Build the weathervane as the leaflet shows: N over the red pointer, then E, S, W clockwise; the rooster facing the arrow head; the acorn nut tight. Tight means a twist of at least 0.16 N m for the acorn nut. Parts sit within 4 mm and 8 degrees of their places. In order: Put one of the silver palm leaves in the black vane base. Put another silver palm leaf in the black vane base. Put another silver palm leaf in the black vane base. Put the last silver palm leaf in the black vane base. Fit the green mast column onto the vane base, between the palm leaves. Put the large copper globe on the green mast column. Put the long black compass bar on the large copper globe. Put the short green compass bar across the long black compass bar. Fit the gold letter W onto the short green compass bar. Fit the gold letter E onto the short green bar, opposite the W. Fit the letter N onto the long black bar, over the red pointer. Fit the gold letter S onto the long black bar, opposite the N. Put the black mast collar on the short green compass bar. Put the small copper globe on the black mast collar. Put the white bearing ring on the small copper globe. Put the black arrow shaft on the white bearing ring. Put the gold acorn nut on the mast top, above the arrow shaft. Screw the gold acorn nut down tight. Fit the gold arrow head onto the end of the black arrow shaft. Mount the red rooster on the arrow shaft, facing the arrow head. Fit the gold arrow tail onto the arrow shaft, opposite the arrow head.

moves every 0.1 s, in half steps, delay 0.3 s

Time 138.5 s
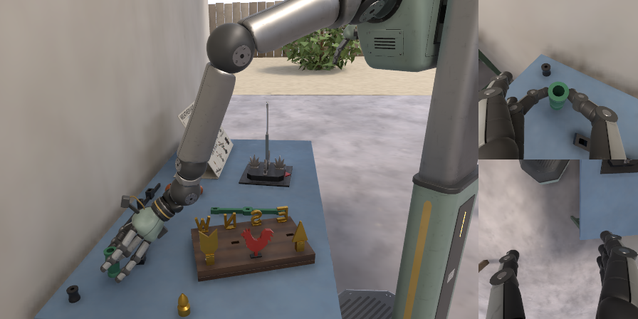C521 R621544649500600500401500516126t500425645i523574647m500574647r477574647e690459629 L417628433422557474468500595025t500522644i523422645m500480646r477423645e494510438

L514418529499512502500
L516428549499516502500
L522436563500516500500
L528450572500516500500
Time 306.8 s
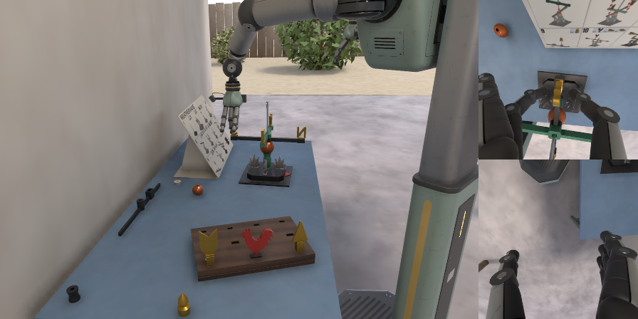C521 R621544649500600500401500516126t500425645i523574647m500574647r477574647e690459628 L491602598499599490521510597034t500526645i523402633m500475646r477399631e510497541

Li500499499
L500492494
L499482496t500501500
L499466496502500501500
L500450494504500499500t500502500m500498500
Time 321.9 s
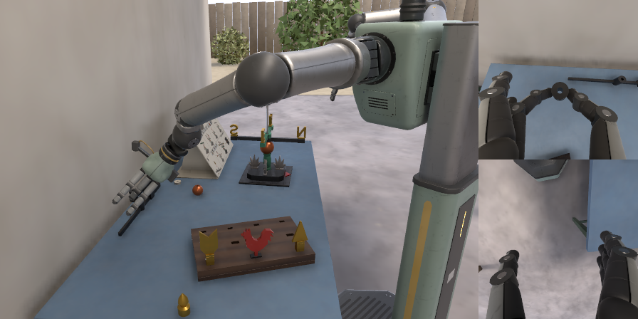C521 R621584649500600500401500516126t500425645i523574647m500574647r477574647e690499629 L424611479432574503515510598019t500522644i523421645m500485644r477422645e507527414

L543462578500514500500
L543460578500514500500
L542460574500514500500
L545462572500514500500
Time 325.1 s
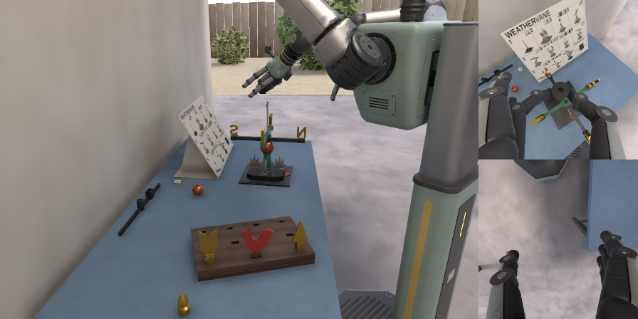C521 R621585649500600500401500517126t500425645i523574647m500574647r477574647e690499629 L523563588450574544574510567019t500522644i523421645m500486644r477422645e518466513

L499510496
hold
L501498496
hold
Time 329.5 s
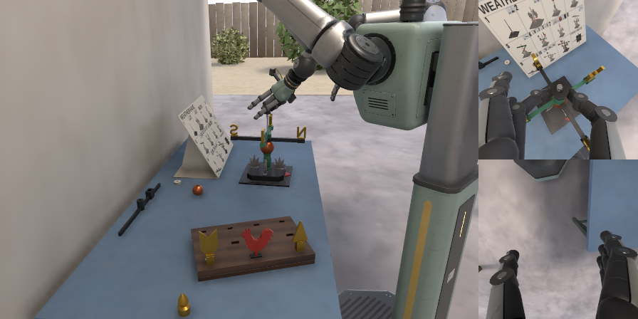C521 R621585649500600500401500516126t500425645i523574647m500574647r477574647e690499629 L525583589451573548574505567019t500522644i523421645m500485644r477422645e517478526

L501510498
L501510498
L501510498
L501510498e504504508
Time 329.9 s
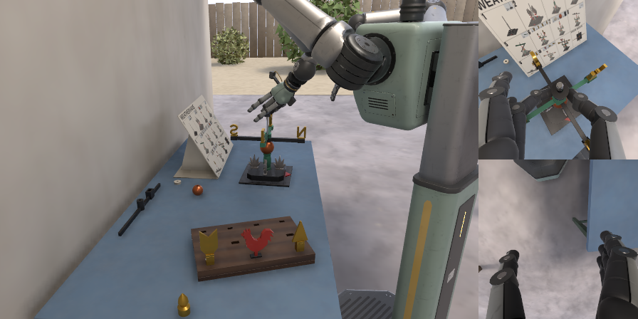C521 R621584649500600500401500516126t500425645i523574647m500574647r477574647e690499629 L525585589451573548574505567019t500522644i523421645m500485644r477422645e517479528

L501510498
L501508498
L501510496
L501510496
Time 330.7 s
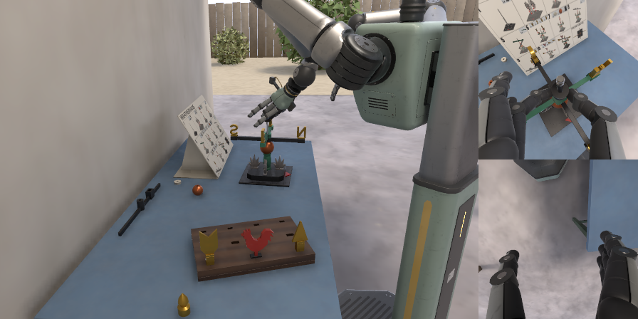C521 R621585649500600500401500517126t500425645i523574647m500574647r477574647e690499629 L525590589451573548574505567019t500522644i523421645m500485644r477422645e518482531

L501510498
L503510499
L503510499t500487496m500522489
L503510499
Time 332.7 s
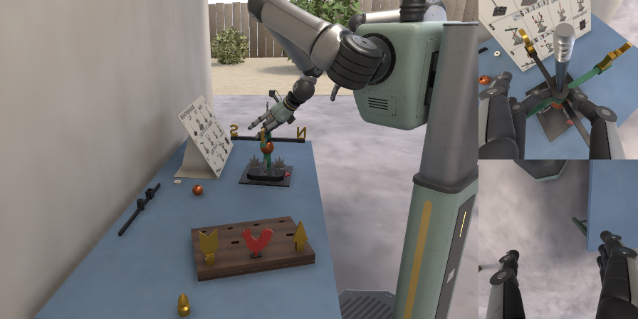C521 R621584649500600500401500516126t500425645i523574647m500574647r477574647e690499629 L525602589451573548574505567019t500522644i523421645m500486644r477422645e517491537

hold
hold
Lt500493498m500513495
Lt500499500m500501500
Lt500501500m500499500
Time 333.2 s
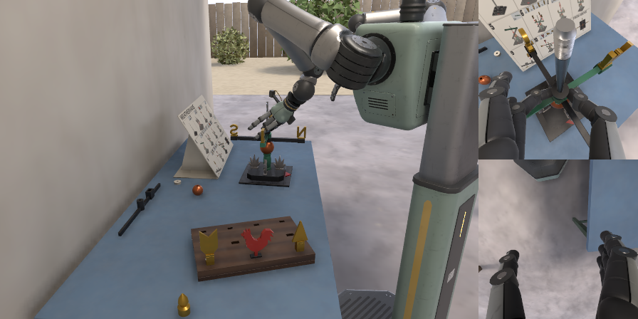C521 R621585649500600500401500516126t500425645i523574647m500574647r477574647e690499629 L525602589451573548574505567019t500522644i523421645m500486644r477422645e517491537

hold
Lt500501499m500500499
Lt500501500
Lt500505500m500497500
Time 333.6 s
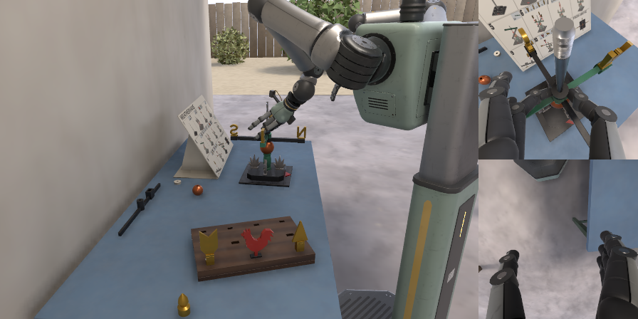C521 R621585649500600500401500517126t500425645i523574647m500574647r477574647e690499629 L525602589451573548574505567023t500524644i523421645m500483645r477422645e518491537

Lt500508500i500489494m500488501r500488493
Lt500511500i500486492m500484501r500486492
Lt500509500i500486492m500486501r500486492
Li500489492m500492501r500487491
Li500491493r500490492
Li500492493r500495496
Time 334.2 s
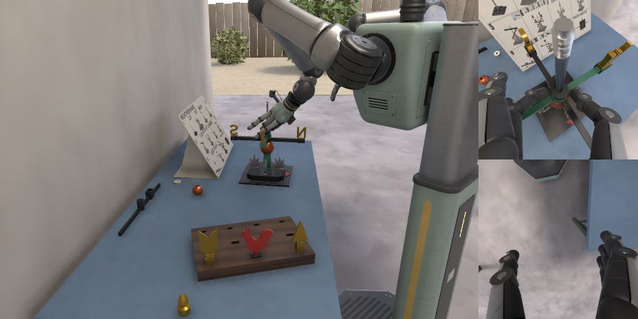C521 R621585649500600500401500516126t500425645i523574647m500574647r477574647e690499629 L525602589451573548574505567043t500532645i523411639m500471645r477411639e518491537

Lr500496496
hold
Lr500496496
Lr500498498
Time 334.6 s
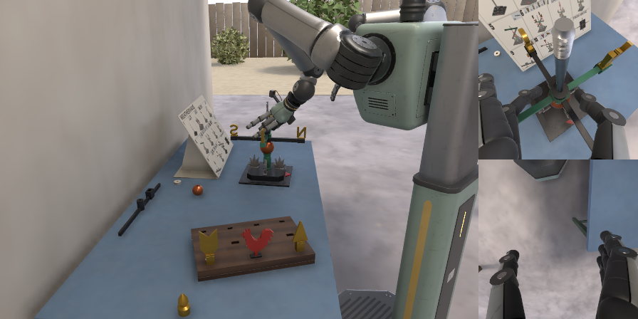C521 R621585649500600500401500516126t500425645i523574647m500574647r477574647e690499629 L525602589451573548574505567052t500535645i523400631m500466646r477402633e518491537

L501496498t500501500m500499500
L501488498
L501476496t500502500m500498500r500498498
L502458492
L509444486t500503500m500497500r500496497
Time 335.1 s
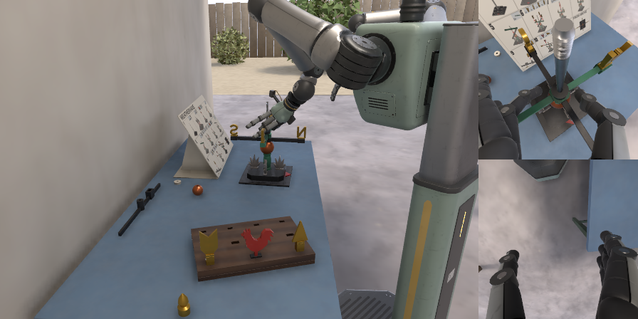C521 R621585649500600500401500516126t500425645i523574647m500574647r477574647e690499629 L525601589451573548574505567053t500536645i523398629m500466646r477403634e518490537

L516430476e512444468
L519428464t500503500m500497500e514440462
L513432452r500496496e508444454
L492450445498498499500r500496496
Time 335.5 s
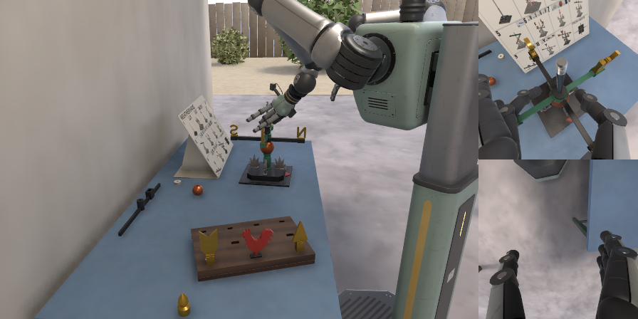C521 R621585649500600500401500516126t500425645i523574647m500574647r477574647e690499629 L526592587452573548574505567057t500538645i523398629m500464646r477404635e519481531

L458474445497496497500
L434492448497494497500t500501500r500498498
L423498451499494497500
L423502451498494499500t500501500m500499500
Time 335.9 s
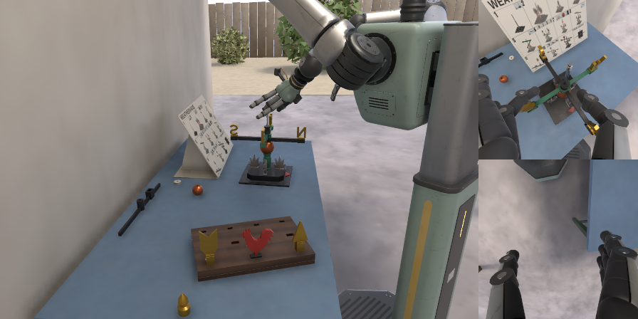C521 R622584649500600500401500516126t500425645i523574647m500574647r477574647e690499629 L527579577451574547574506567061t500540645i523398629m500462646r477401633e515472519

L425508452496494499500e445524414
L428516457497492497500t500501500r500495495e448534419
L428528461497490497500e440564425
L428540467497490497500e444574437
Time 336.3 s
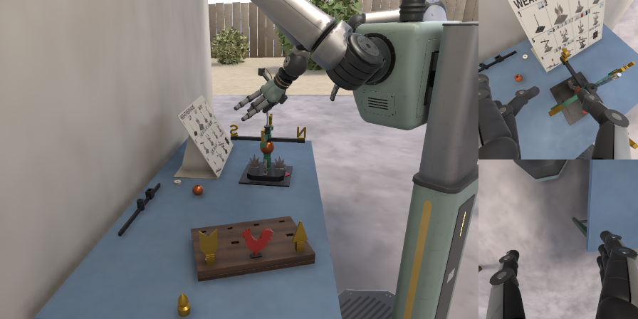C521 R621584649500600500401500516126t500425645i523574647m500574647r477574647e690499629 L510579566451575543571506570062t500540645i523398629m500461646r477403634e502476500

L431550474497488497500e453576448
L433554479499488497500t500501500m500499500e459580458
L439556479499488497500e464586460
L441556480499488497500e474576463
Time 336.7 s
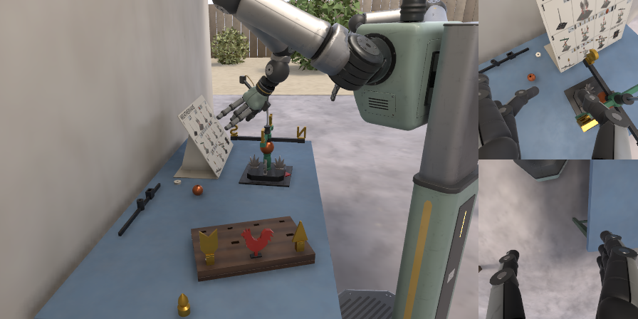C521 R621584649500600500401500516126t500425645i523574647m500574647r477574647e690499629 L494587559450578538566506575062t500541645i523398629m500461646r477402633e490491485

L443558480497488497500e482572465
L441560482499488497500t500501500m500499500e485574468
R501498498 L441562482499488497500e489568469
L444562485499490497500
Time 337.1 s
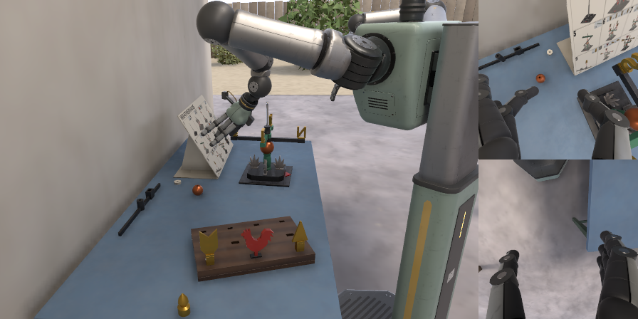C521 R621584649500600500401500517126t500425645i523574647m500574647r477574647e690499629 L480600555449580531559506581063t500541645i523398629m500460646r477402633e484508476

L448566484499492497500
L454568488
L459572491502498501500e497550491
Re495498503 L466570496502498501500e499548497
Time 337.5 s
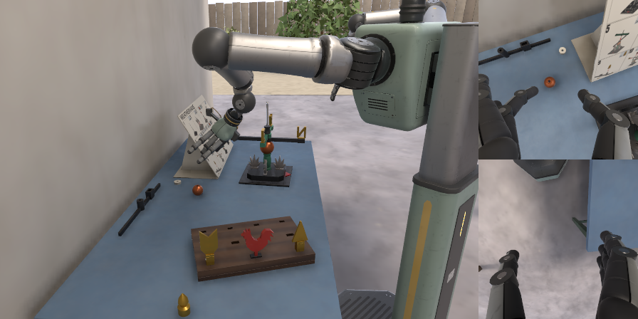C521 R621584649500600500401500516126t500425645i523574647m500574647r477574647e690499629 L467614551448582526552506585065t500542645i523398629m500460646r477402633e482519471

L476558497
L484540497
L492530498
L496512501
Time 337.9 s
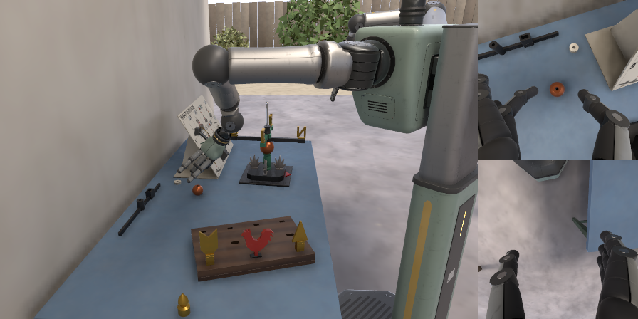C521 R621584649500600500401500516126t500425645i523574647m500574647r477574647e690499629 L459629550448582524550506587065t500542645i523398629m500460646r477402633e482528470

L500504500
hold
hold
L501498498
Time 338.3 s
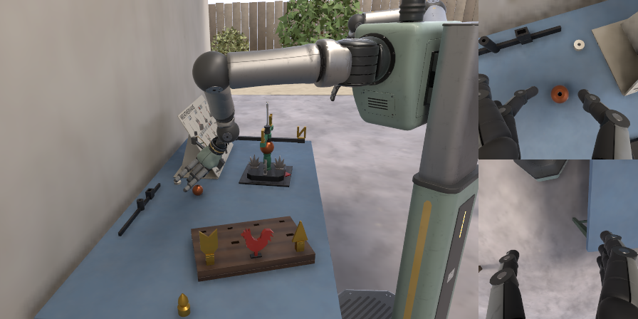C521 R621584649500600500401500516126t500425645i523574647m500574647r477574647e690499629 L456635550448582525550506586065t500542645i523398629m500460646r477402633e482530471

hold
L501500498
L503506499
L503510499
L503510499
L503508499t500499500m500501500
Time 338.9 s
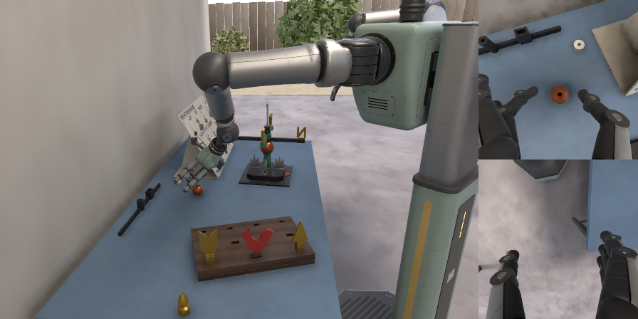C521 R621584649500600500401500517126t500425645i523574647m500574647r477574647e690499629 L456636550448582525550506586065t500542645i523398629m500460646r477402633e482531471

L503510499t500496500i500501501m500507500r500496496
L501510498t500499500i500499500m500501500r500495496
L501510498t500497500m500504500
L501510498t500499500m500499500
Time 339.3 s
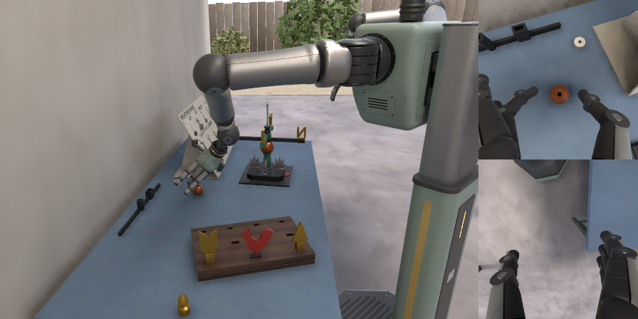C521 R621584649500600500401500516126t500425645i523574647m500574647r477574647e690499629 L457638550448582525550506586062t500541645i523398629m500461646r477402633e482532472

L503510499r500497497
L503510499
L501510498r500498498e501514503
L500510500i500498498r500497497e502516501
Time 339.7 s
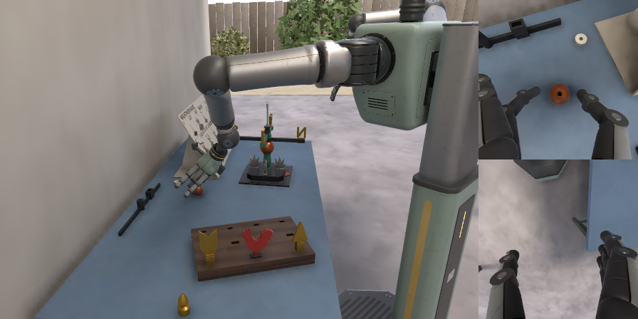C521 R621584649500600500401500516126t500425645i523574647m500574647r477574647e690499629 L457641550448582525550506586059t500540645i523399630m500463646r477399630e482533472

L503508499e502514501
L503508499i500499499r500498498e501512503
L501512498t500499500i500498498m500500501r500497497
L501508498
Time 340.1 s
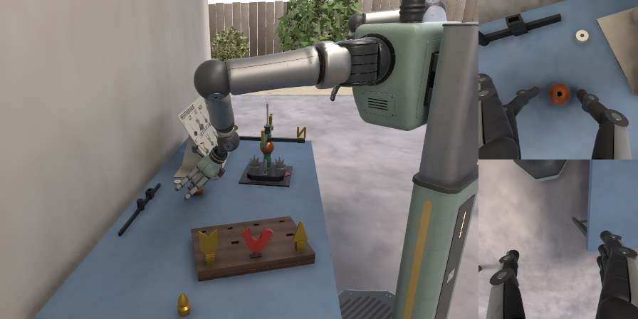C521 R621584649500600500401500516126t500425645i523574647m500574647r477574647e690499629 L457643550448582525550506586059t500540645i523399631m500463646r477400631e482535472

L503510499m500501500
L503510499
hold
hold
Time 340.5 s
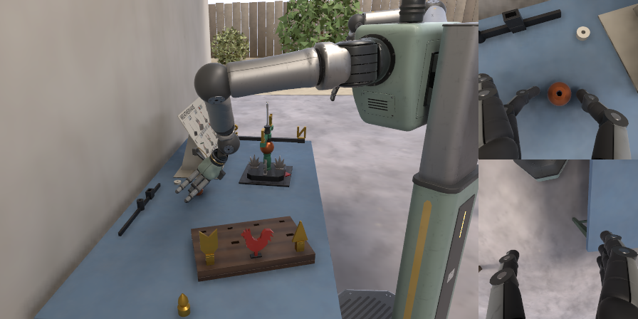C521 R621584649500600500401500516126t500425645i523574647m500574647r477574647e690499629 L457646550448582525550506586059t500539645i523399631m500462647r477400632e482537473

hold
hold
hold
L502498501
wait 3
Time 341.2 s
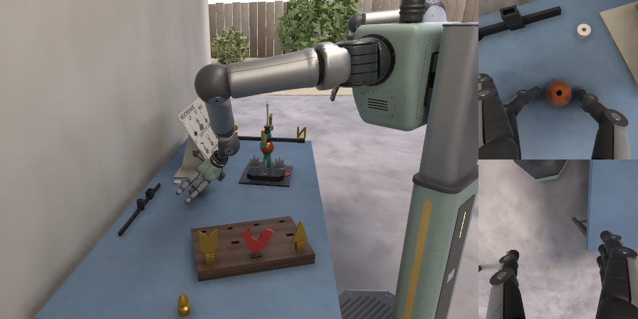C521 R621584649500600500401500516126t500425645i523574647m500574647r477574647e690499629 L457647550448582525550506586058t500539645i523399631m500463646r477400632e482538473

L503500497t500497500i500498498m500502500r500497498
Li500499499m500506500r500498498
Lt500499500i500498498m500501500r500498498
L503498499t500497500m500503500
Lt500495500m500505500
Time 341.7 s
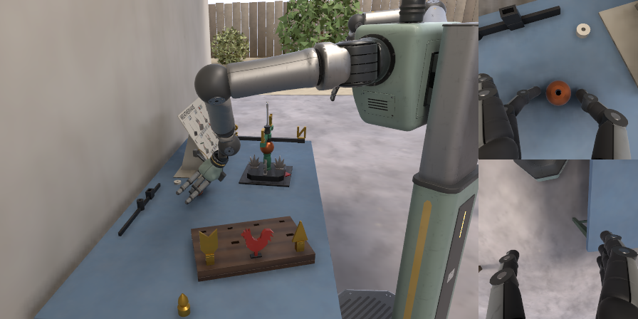C521 R621584649500600500401500516126t500425645i523574647m500574647r477574647e690499629 L457647550448582525550506586055t500537645i523400631m500465646r477399630e482538473

Lm500505500
Lt500495500m500505500
Lt500495500m500505500
Lt500495500m500505500
Lt500495500m500505500
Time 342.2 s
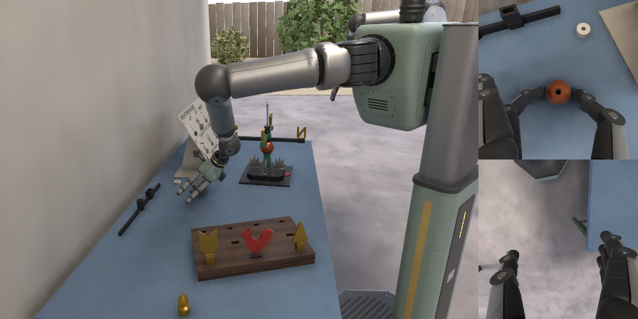C521 R621584649500600500401500516126t500425645i523574647m500574647r477574647e690499629 L457647550448582525550506586045t500533645i523400632m500470647r477398629e482538473

Lt500495500m500505500
Lt500498500m500504499
Lt500492498i500500499m500514496r500504503
Lt500485495i500503502m500523491r500506505
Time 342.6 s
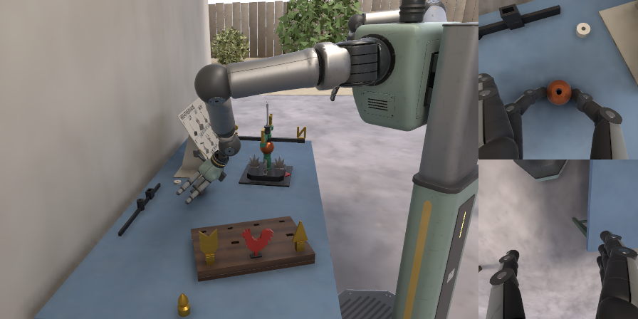C521 R621584649500600500401500516126t500425645i523574647m500574647r477574647e690499629 L457647550448582525550506586036t500529645i523400632m500475647r477398629e482538473

Lt500483494i500505504m500525490r500506505
Lt500482494i500505504m500526490r500506505
Li500503502r500506505
L501490498i500502502r500507505
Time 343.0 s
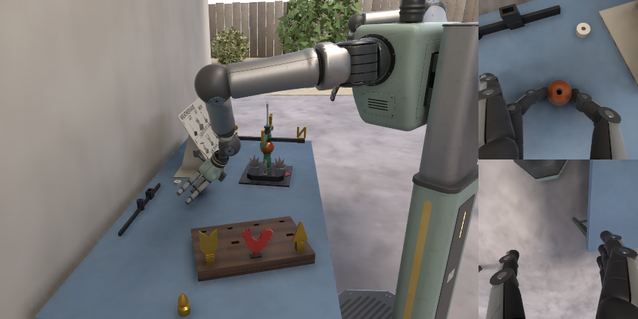C521 R621584649500600500401500516126t500425645i523574647m500574647r477574647e690499629 L457647550448582525550506586033t500527645i523406636m500477646r477403633e482538473

L503480499i500502501r500507504
L502466501
L502452501i500501501r500506503
L503436503r500507504
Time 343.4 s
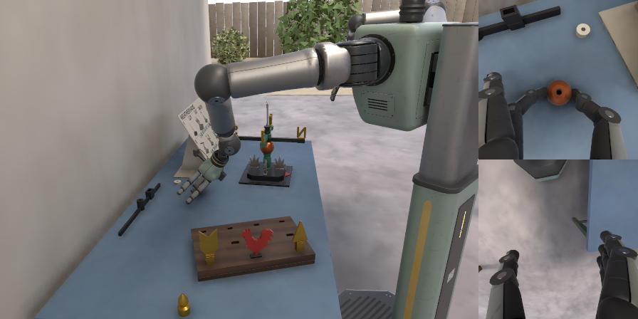C521 R621584649500600500401500516126t500425645i523574647m500574647r477574647e690499629 L458645550448582525550506586033t500527644i523410639m500477646r477411640e482537472

L506422506
L512414508498502499500r500506503
L518410510498504499500
L524408516500504500500e500460506
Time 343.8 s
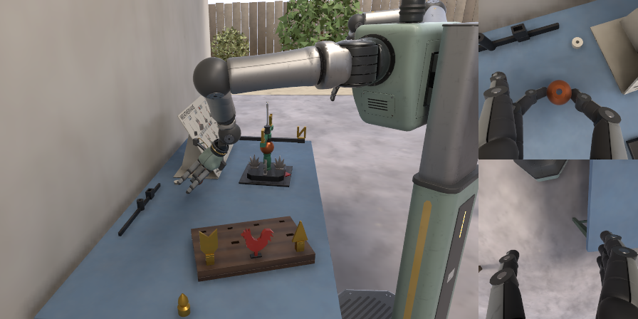C521 R621584649500600500401500516126t500425645i523574647m500574647r477574647e690499629 L458632551448582525550505586033t500527644i523413641m500477646r477418643e482532469

L530410520500506500500e498458514
L532412525500506500500
L533418527500506500500
L534418525500508500500
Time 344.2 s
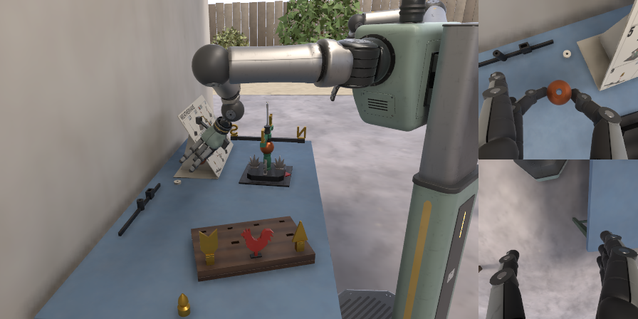C521 R621584649500600500401500517126t500425645i523574647m500574647r477574647e690499629 L463612554449582527553506584033t500527644i523412641m500477646r477421645e482523468

L536418519498508499500e505448525
L538416520500508500500e512424529
L537418522499506502500e516420528
L539418523500506500500e523420528
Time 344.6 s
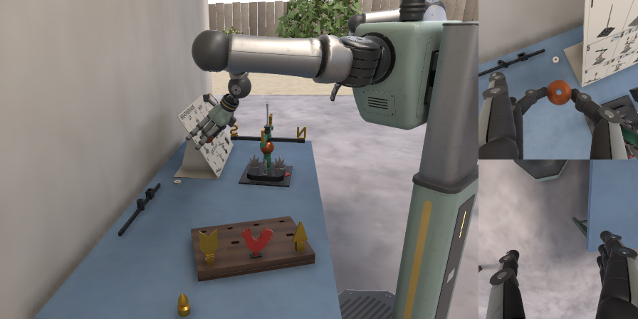C521 R621584649500600500401500517126t500425645i523574647m500574647r477574647e690499629 L471594560451582530558505581033t500527644i523412641m500477646r477421645e482514472

L542422526498508499500e527418527
L550428528500508500500e529422536
L559442531500506500500e533428544
L570452536500506500500e539430556
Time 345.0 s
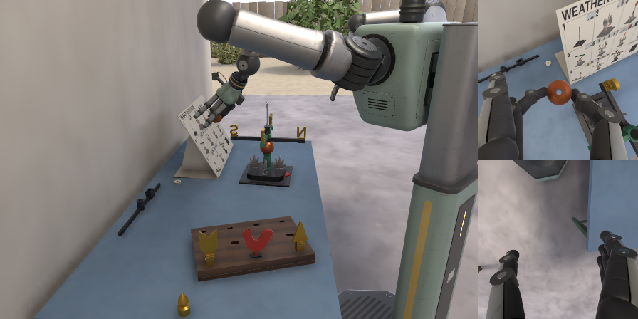C521 R621584649500600500401500516126t500425645i523574647m500574647r477574647e690499629 L479577565452582533563506578033t500527644i523412641m500477646r477421645e487496478

L577464541500506500500e539446562
L581472542e546448569
L584478541500504500500e556446570
L582480540500506500500e553458565
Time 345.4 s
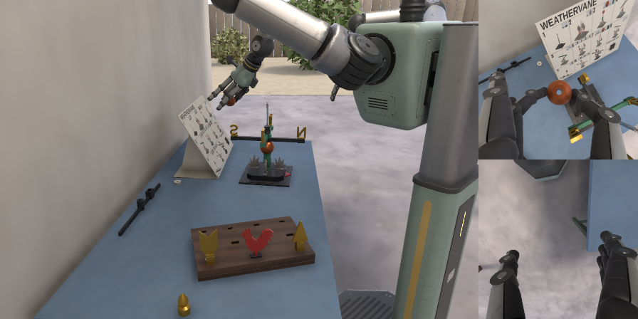C521 R621584649500600500401500516126t500425645i523574647m500574647r477574647e690499629 L494566574453581535566506575033t500527644i523412641m500477646r477421645e495481489

L580482539e550468562
L574486538501504498500e558464558
L569494534e559468554
L554512523500502500500e540490548
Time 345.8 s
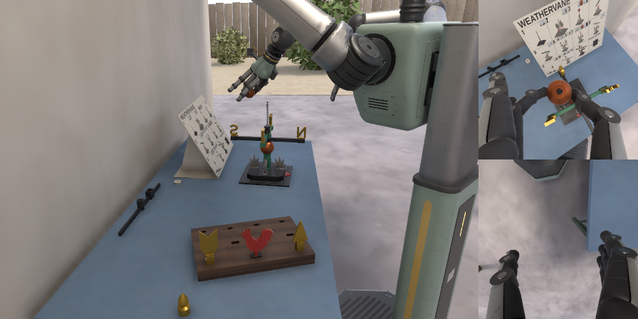C521 R621585649500600500401500516126t500425645i523574647m500574647r477574647e690499629 L512562583454581536568506573033t500527644i523412641m500477646r477421645e507471503

L538528512e520508542
L522526505
L510514501
hold
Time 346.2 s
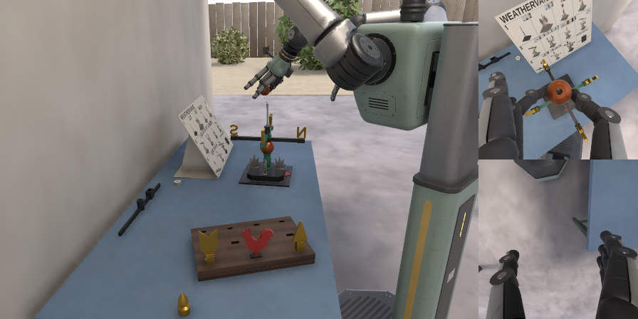C521 R621585649500600500401500517126t500425645i523574647m500574647r477574647e690499629 L524565589455582536569506572033t500527644i523412641m500477646r477421645e517468514

L501500496
hold
hold
hold
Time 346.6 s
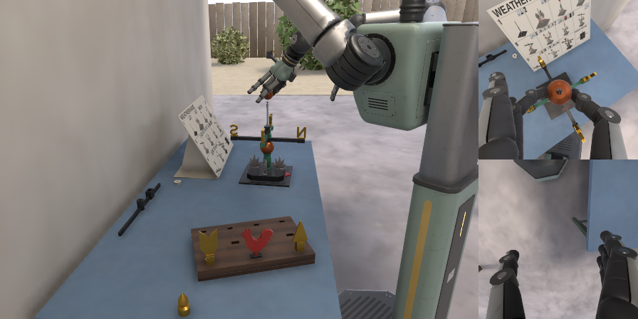C521 R621584649500600500401500516126t500425645i523574647m500574647r477574647e690499629 L525567590455582537569506572033t500527644i523412641m500477646r477421645e518469516

hold
L499500496
hold
L499498496
hold
L499498496
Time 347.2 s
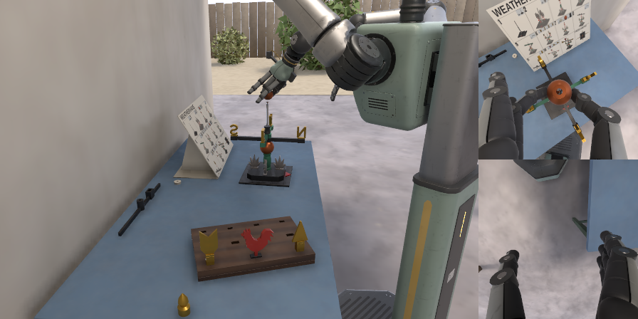C521 R621585649500600500401500516126t500425645i523574647m500574647r477574647e690499629 L525567590455582537569506572033t500527644i523412641m500477646r477421645e518469516

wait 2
L499502496
L499504496
L499506497
L499504497
L499502497
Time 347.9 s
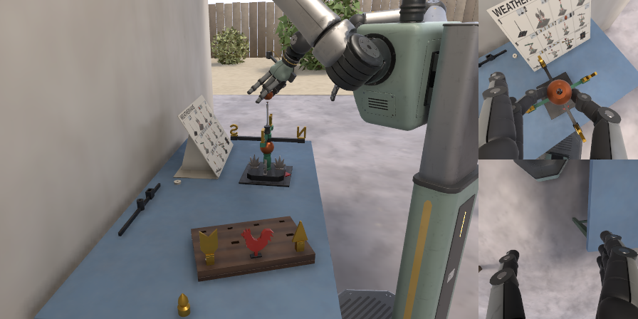C521 R621585649500600500401500516126t500425645i523574647m500574647r477574647e690499629 L525568589455582537569506572033t500527644i523412641m500477646r477421645e517469516

L499502496
L499502496
L499504496
L501504498
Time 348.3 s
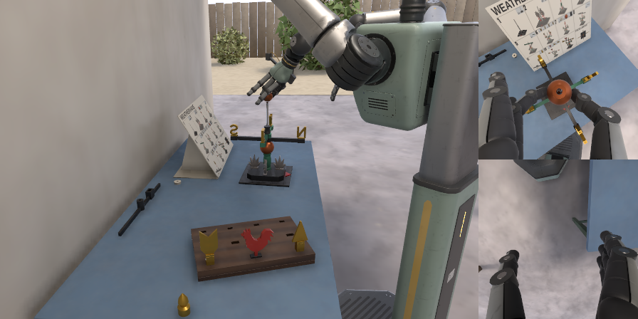C521 R621585649500600500401500516126t500425645i523574647m500574647r477574647e690499629 L525569589455582537569506572033t500527644i523412641m500477646r477421645e517470517

L501504498
L499506496
L499510496
L501510496
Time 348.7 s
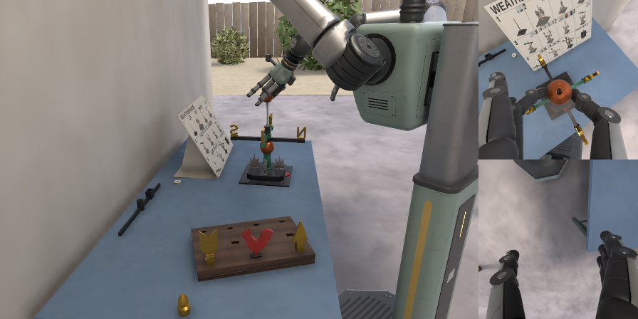C521 R621584649500600500401500516126t500425645i523574647m500574647r477574647e690499629 L525570589455582537569506572033t500527644i523412641m500477646r477421645e517470517

L501510498
L501510498
L501510498
L501510496
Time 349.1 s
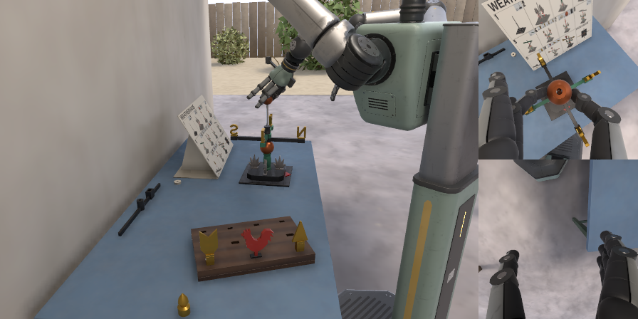C521 R621584649500600500401500516126t500425645i523574647m500574647r477574647e690499629 L525572589455582537569506572033t500527644i523412641m500477646r477421645e516472519

L499510496
L499510497
L499510497
L499510497
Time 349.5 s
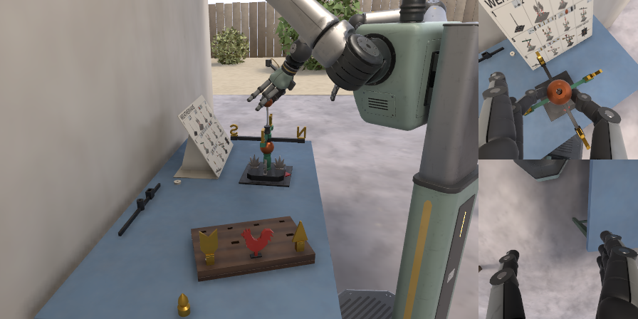C521 R621584649500600500401500516126t500425645i523574647m500574647r477574647e690499629 L525575589455582537569506572033t500527644i523412641m500477646r477421645e516473520

L501510498
L501510498
L501510496
L501510496
